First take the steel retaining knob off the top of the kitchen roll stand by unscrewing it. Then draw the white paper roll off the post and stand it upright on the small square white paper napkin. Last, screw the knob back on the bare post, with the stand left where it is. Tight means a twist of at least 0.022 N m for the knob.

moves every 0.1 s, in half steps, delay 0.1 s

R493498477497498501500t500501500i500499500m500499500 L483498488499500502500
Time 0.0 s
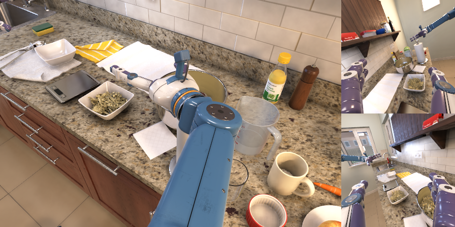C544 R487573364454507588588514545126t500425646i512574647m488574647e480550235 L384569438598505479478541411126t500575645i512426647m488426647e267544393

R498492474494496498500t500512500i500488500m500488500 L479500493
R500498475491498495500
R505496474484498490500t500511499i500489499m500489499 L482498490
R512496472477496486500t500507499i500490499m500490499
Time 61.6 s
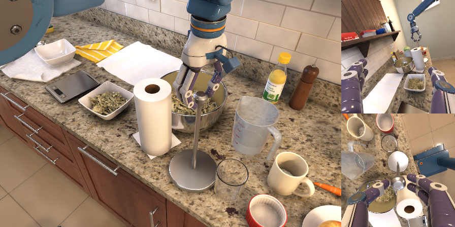C544 R514584352500600500419500442037t500473645i512527647m488527647e458508288 L384569438597506478477540411126t500575645i512426647m488426647e268542393

hold
Rt500505500i500495500m500495500
hold
Ri500495500m500495500
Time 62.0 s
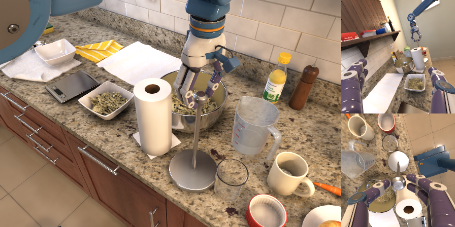C544 R514584352500600501419501441033t500475645i512525647m488525647e457508288 L384569438597506478477540411126t500575645i512426647m488426647e268542393

Ri500495500m500495500
Rt500499500i500495500m500495500
Ri500499500m500495500
R498498493500508500500m500494500
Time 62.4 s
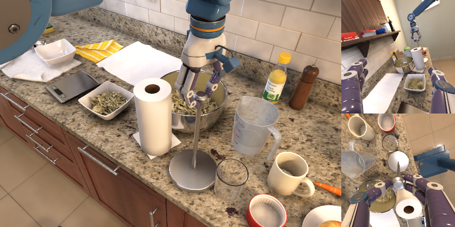C544 R514584352500600501419501442027t500476646i512520647m488520647e457508288 L384569439597506478477540411126t500575645i512426647m488426647e268542393

R498500493500546500500t500504499i500497499m500498499
R498500495500588500500t500509498i500493498m500495498
R498498495500610500500t500511497i500491497m500493497
R498498495500616500500t500512496i500491497m500492497
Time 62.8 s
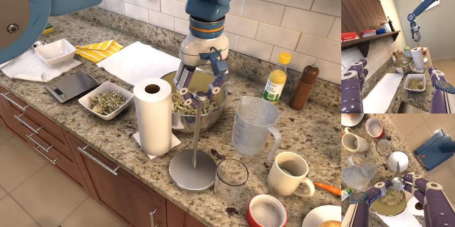C544 R514584352500600501402501480024t500477645i512519647m488518647e457508288 L384569439597506478477540411126t500575645i512426647m488426647e268542393

R498498493500616500500t500512496i500491497m500491497
R496498494500618500500t500513496i500490497
R496498494500616500500
R496498494500616500500
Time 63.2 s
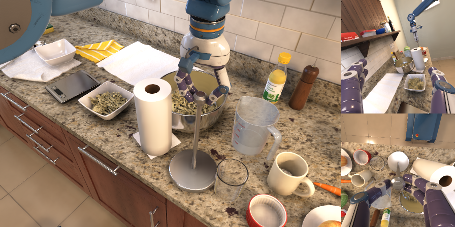C544 R514584352501600500419500559023t500477645i512518646m488517646e457508288 L384569439597506478477540411126t500575645i512426647m488426647e268542393

R496498494500614500500
R496498494500614500500
R496498494500616500500
R496498494500614500500
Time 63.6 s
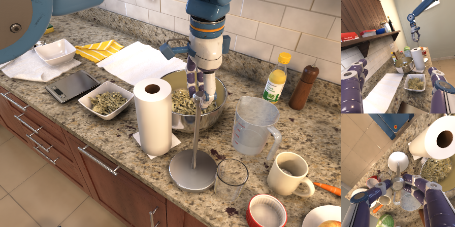C544 R514584352500600500488500599023t500477645i512518646m488517646e457508288 L384569438597506478477540411126t500575645i512426647m488426647e268542393

R496498494500616500500
R496498494500616500500
R498498495500618500500
R498498495500616500500
